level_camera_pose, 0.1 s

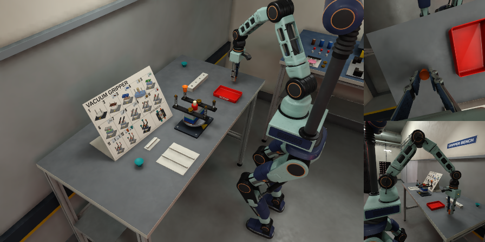R 332 960 1539, 0 100 0, -54 0 -84, 27. Base. Camera 1857, 0 65 76, 100 0 0
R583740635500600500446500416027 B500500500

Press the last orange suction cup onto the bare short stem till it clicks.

R580733628500600500446500416000
